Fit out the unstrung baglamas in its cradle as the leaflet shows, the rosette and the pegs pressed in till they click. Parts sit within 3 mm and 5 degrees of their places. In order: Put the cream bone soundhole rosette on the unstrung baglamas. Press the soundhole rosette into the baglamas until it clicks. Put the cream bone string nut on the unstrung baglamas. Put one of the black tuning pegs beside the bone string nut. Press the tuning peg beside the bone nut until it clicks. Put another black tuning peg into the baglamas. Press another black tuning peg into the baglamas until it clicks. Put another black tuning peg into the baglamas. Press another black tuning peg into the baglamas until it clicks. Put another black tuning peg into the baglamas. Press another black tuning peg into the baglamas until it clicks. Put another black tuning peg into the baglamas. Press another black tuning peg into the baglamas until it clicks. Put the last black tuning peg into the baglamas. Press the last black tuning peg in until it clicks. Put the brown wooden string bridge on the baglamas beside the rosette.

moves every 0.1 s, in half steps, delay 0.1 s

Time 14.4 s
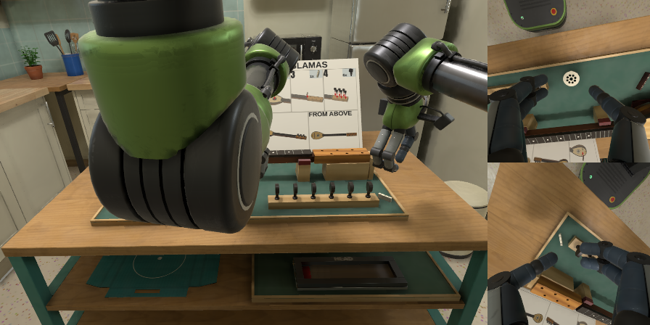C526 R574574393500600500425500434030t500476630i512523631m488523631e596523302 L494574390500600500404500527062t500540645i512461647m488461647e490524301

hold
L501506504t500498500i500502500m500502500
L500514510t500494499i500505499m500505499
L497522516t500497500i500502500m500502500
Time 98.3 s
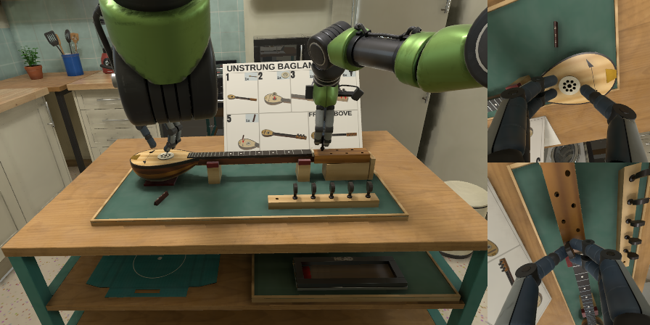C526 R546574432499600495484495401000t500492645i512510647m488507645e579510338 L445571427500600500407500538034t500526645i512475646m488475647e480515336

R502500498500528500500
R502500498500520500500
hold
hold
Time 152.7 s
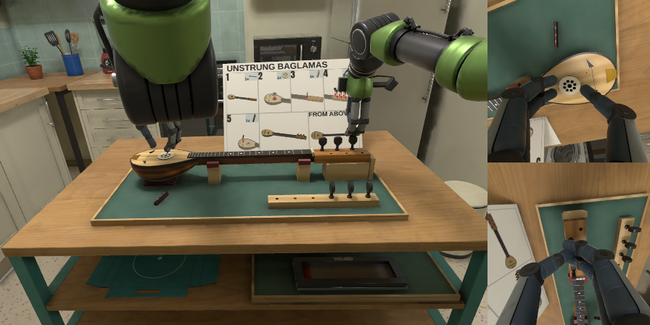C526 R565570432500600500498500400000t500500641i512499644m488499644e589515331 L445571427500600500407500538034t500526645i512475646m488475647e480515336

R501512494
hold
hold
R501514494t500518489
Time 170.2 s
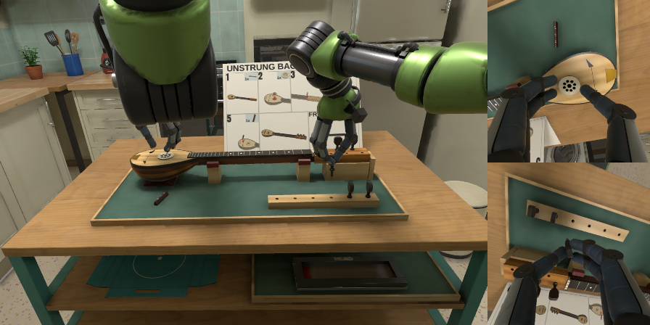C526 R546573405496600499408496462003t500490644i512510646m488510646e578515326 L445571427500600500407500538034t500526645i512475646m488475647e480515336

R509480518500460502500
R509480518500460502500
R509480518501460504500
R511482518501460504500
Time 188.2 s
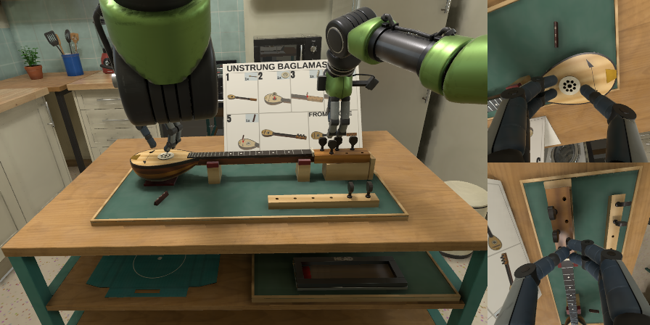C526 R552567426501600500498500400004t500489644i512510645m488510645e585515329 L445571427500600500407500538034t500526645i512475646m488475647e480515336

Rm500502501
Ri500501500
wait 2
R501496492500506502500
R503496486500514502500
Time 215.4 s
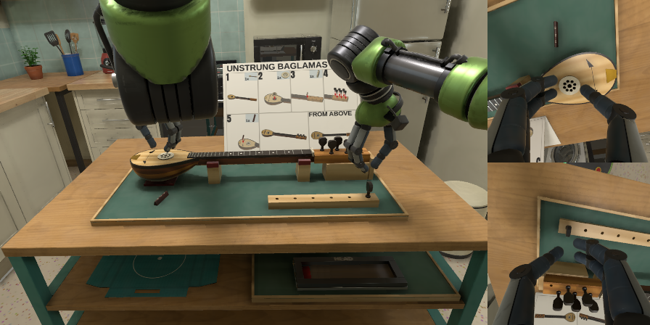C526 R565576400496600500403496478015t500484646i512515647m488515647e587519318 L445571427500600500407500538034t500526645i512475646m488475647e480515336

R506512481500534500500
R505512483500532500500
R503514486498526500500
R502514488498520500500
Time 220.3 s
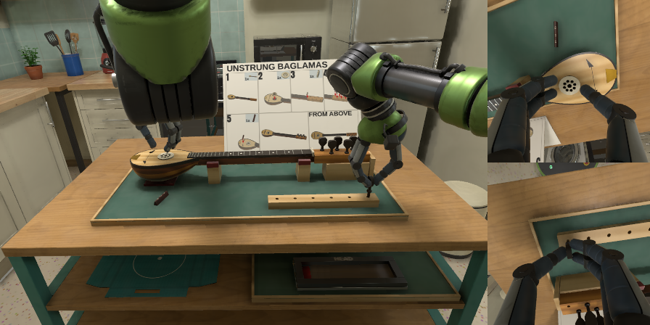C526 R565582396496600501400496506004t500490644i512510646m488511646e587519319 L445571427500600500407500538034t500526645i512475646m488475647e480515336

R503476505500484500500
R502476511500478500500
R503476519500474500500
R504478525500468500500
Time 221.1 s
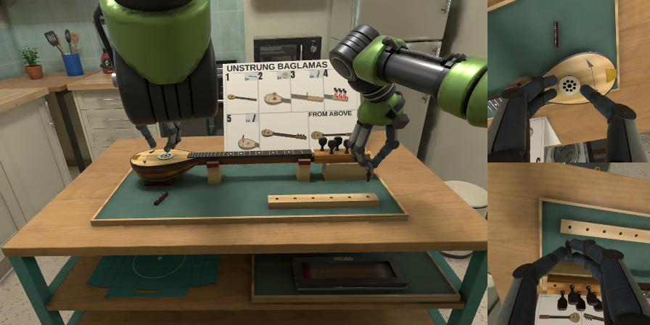C526 R566575402496600499403496476004t500490644i512510645m488511646e587519319 L445571427500600500407500538034t500526645i512475646m488475647e480515336

R507482518502464500500
R507482518502462502500
R509482518502462502500
R509482518502460502500
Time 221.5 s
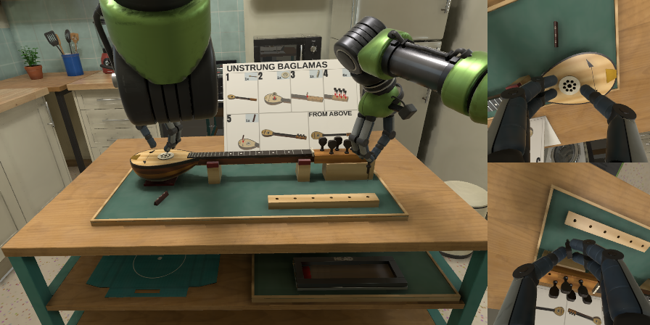C526 R567572406496600498410495456004t500490644i512510645m488511646e588519319 L445571427500600500407500538034t500526645i512475646m488475647e480515336

R509484518502460502500
R507484516502460502500
R508484514502460502500i500496499m500494498
R507484516502462502500
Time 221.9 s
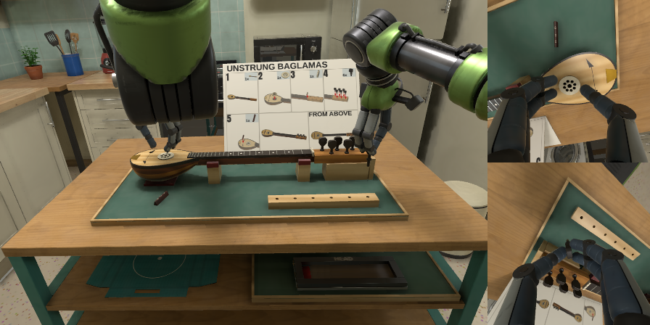C526 R568570409495600498423494436004t500490644i512510646m488511646e589520319 L445571427500600500407500538034t500526645i512475646m488475647e480515336

R507486518502462502500
R507490520502462502500
R506492521502462500500
R506494521500464500500
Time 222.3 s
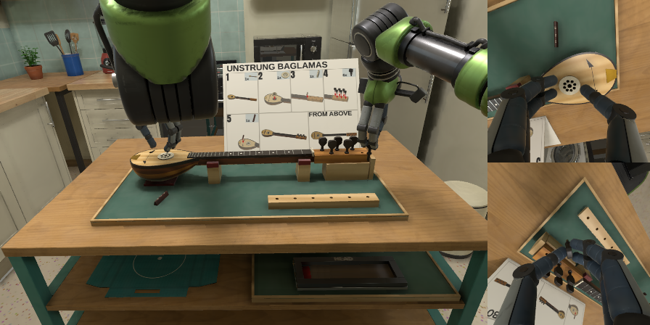C526 R569567413494600497442494419004t500490644i512510646m488511646e591520319 L445571427500600500407500538034t500526645i512475646m488475647e480515336

R506496521500464500500
R508498522500466500500
R508500522502468500500
R506500523502468500500
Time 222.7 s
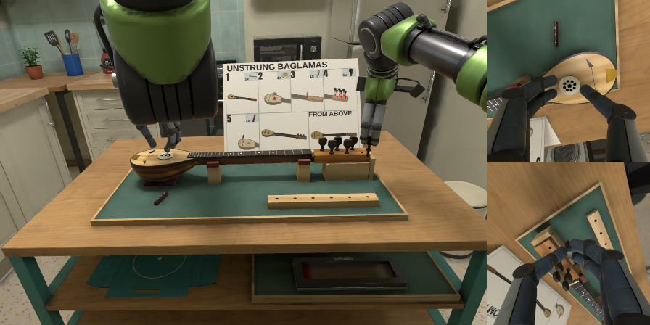C526 R570567416495600495457494410004t500490644i512510646m488511646e591519320 L445571427500600500407500538034t500526645i512475646m488475647e480515336

R504500523502470502500
R504500523502472502500
R502500523500474500500
R502500523500474500500
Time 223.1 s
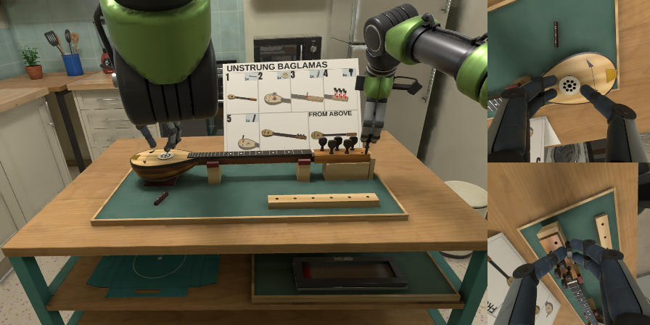C526 R570568420496600495474494404004t500490644i512510646m488511646e591519322 L445571427500600500407500538034t500526645i512475646m488475647e480515336

R502498523500476500500
R502500521502478500500
R501500516502480500500
R502500511502486500500
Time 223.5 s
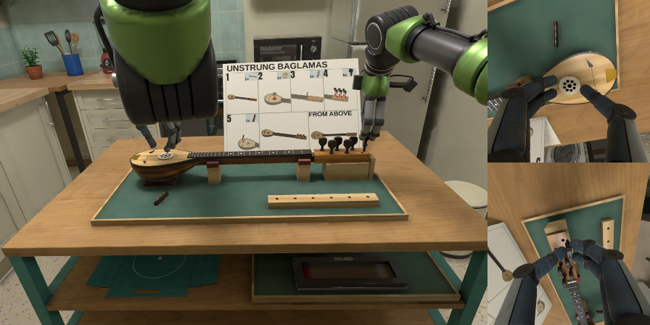C526 R571568424497600494487494401004t500490644i512510646m488511646e591518326 L445571427500600500407500538034t500526645i512475646m488475647e480515336

hold
hold
hold
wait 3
R498502500496498497500
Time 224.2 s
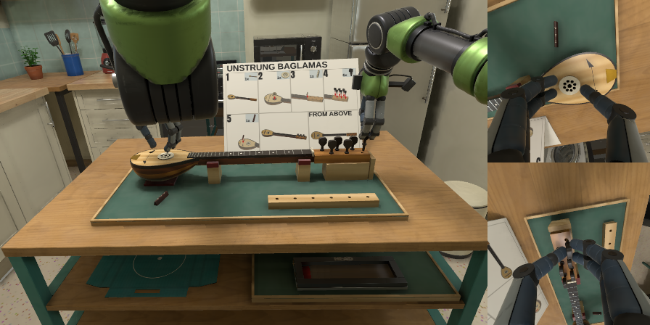C526 R571568426497600495492495400004t500490644i512510646m488511646e592517327 L445571427500600500407500538034t500526645i512475646m488475647e480515336

R498504502494496497500
R497504504494496497500
R498504502496496497500
hold
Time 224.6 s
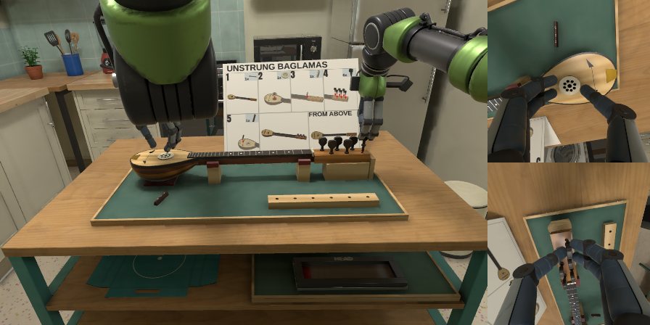C526 R570569426498600492493492401004t500490644i512510646m488511646e591516328 L445571427500600500407500538034t500526645i512475646m488475647e480515336

R500500500
Rt500505498m500493497
hold
hold
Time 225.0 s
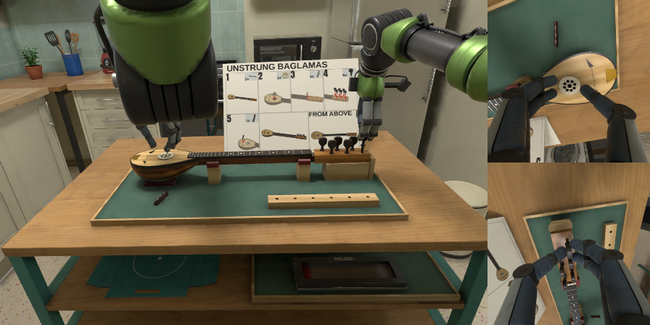C526 R570569427499600492494492401004t500490644i512510646m488511645e591516329 L445571427500600500407500538034t500526645i512475646m488475647e480515336

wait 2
R503500496
hold
R503502496
R500502498
R500504498
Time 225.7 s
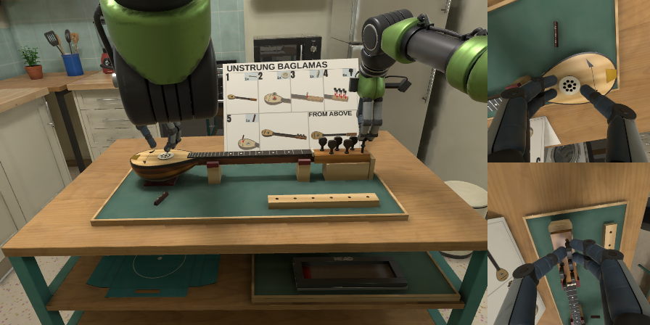C526 R570569426499600492494492401004t500490644i512510646m488510645e591516329 L445571427500600500407500538034t500526645i512475646m488475647e480515336

hold
R502502498
hold
hold
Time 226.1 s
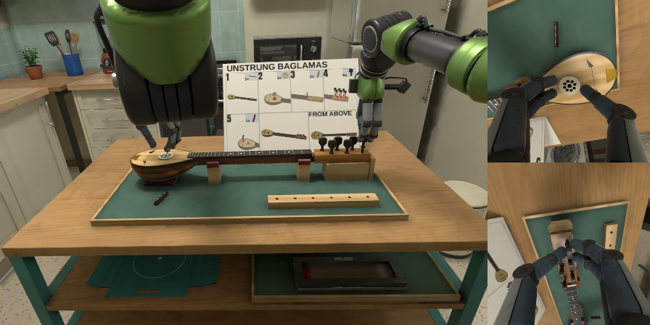C526 R570570426499600492494492401004t500490644i512510646m488510645e591516329 L445571427500600500407500538034t500526645i512475646m488475647e480515336

hold
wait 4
R500500498
R500502498
R498504498
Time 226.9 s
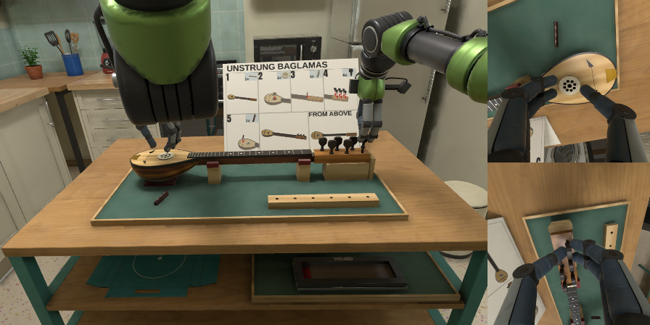C526 R570570426499600492494492401004t500490644i512510646m488510645e591516329 L445571427500600500407500538034t500526645i512475646m488475647e480515336

R498506498
R501506496
R503506496
R503506496
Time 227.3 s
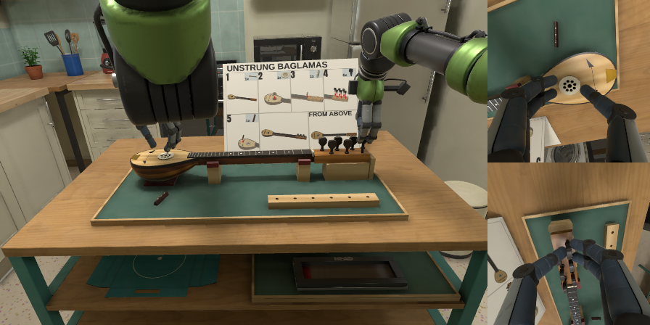C526 R570571427499600492494492401004t500490644i512510646m488510645e591516329 L445571427500600500407500538034t500526645i512475646m488475647e480515336

R502506498
hold
R502502498
hold
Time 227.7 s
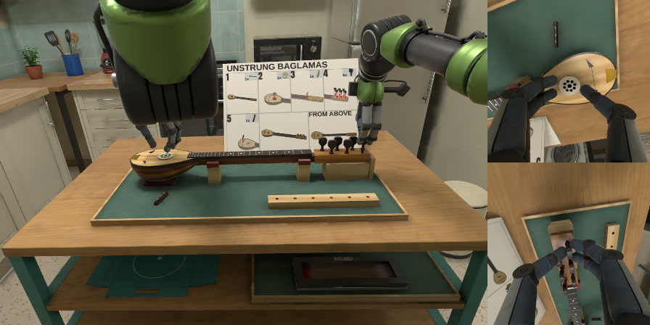C526 R570572427499600492494492401004t500490644i512510646m488510645e591516329 L445571427500600500407500538034t500526645i512475646m488475647e480515336

hold
hold
hold
hold
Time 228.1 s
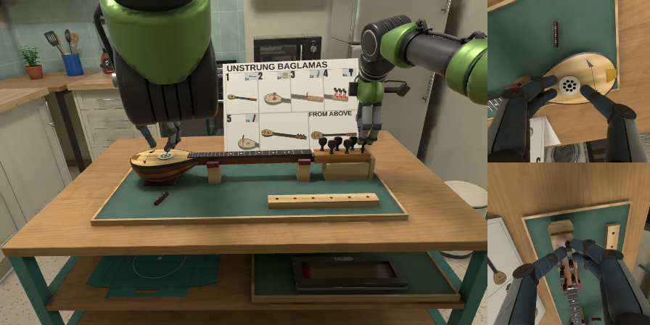C526 R570572427499600492494492401004t500490644i512510646m488510645e591516329 L445571427500600500407500538034t500526645i512475646m488475647e480515336

Rt500503500i500498500m500497499
Rt500499500i500499500m500499500
R502498498t500499500i500501500m500502500
R502492498i500501500
R502484498504498501500
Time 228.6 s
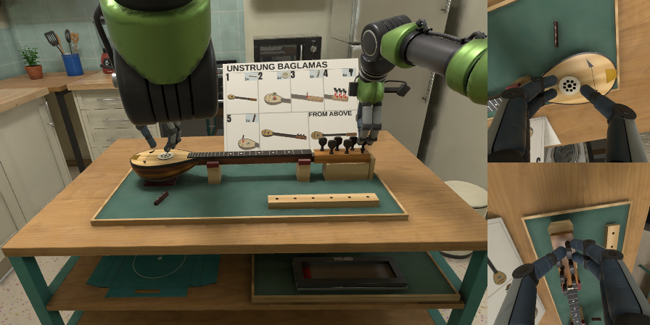C526 R570572427499600492494492401006t500488644i512511646m488511646e591516329 L445571427500600500407500538034t500526645i512475646m488475647e480515336

R502474498508496499500
R502472498510494500500
R501472496513494498500
R501480494510496500500t500499500i500501500
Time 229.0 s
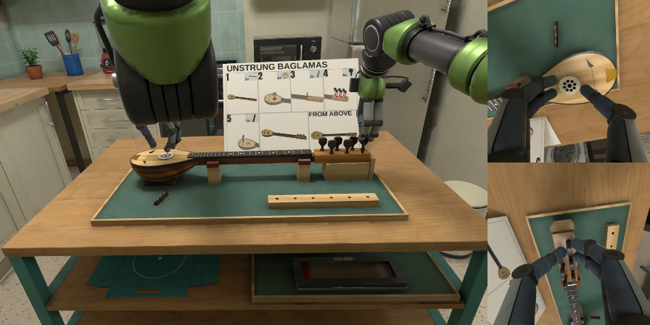C526 R570568427499600496496496400007t500488644i512512646m488512645e591517327 L445571427500600500407500538034t500526645i512475646m488475647e480515336

Rt500498501i500502500m500501501
Rt500497501
Ri500502500m500502501
hold
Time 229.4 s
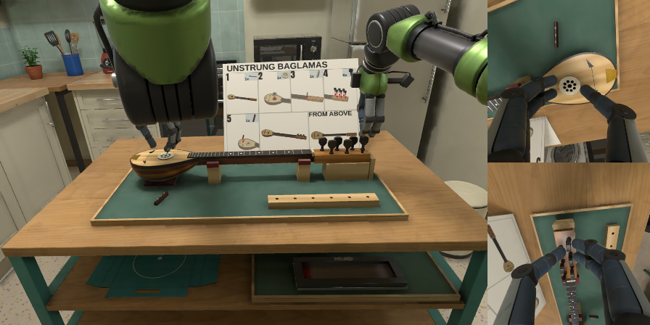C526 R570566426500600499498499400009t500487645i512513646m488513646e591518325 L445571427500600500407500538034t500526645i512475646m488475647e480515336

Rt500499500
hold
Rt500499500
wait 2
R502496498
R502494500t500503500i500496500m500496500
Rt500504500i500495500
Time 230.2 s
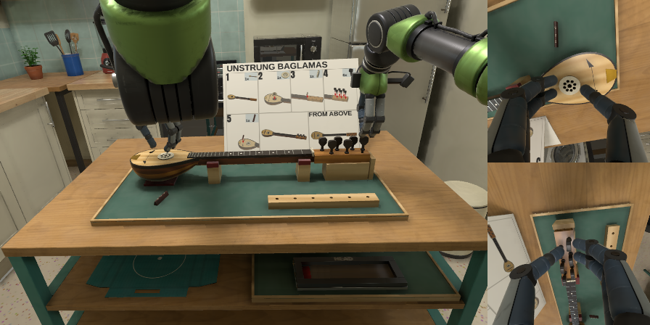C526 R570566427500600499498499400013t500485645i512514646m488514646e591518325 L445571427500600500407500538034t500526645i512475646m488475647e480515336

Rt500504500m500495500
Rt500504500i500495500m500495500
Rt500504500i500495500m500495500
Rt500504500i500495500m500495500
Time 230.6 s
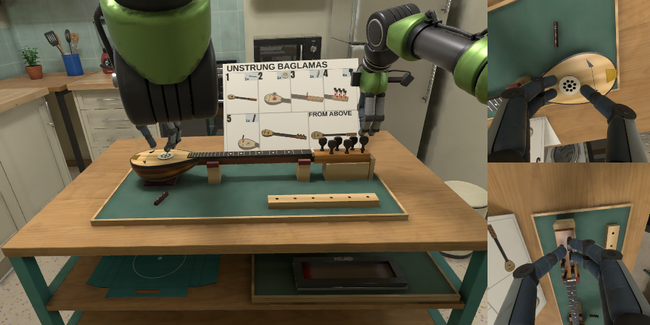C526 R570566427500600499498499400004t500489645i512510647m488509647e591518326 L445571427500600500407500538034t500526645i512475646m488475647e480515336

Rt500504500i500496500m500496500
Rt500503499i500497499m500497499
Rt500511495i500491496m500491496
Rt500520488i500483491m500483491
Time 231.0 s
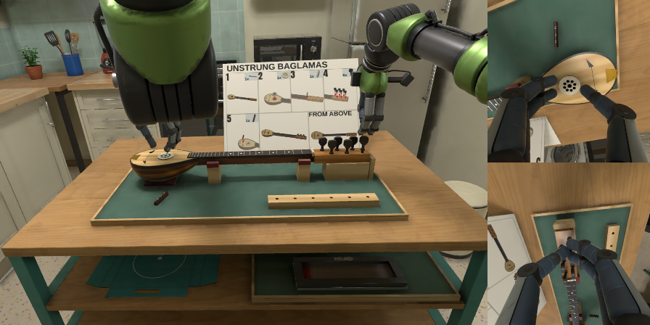C526 R570566427500600499498499400000t500493645i512505647m488505647e591518326 L445571427500600500407500538034t500526645i512475646m488475647e480515336

Rt500525483i500479488m500479488
Rt500523485
Rm500482490
Rt500519488i500483490
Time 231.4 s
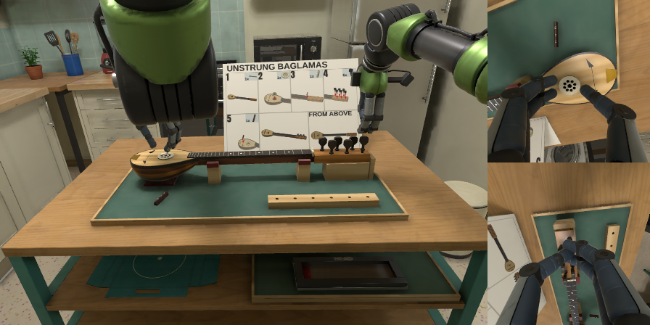C526 R570566427500600499498499400000t500500641i512500644m488500644e591518326 L445571427500600500407500538034t500526645i512475646m488475647e480515336

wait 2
R500502498
R500508498
R500512498
R501514496
R503516496
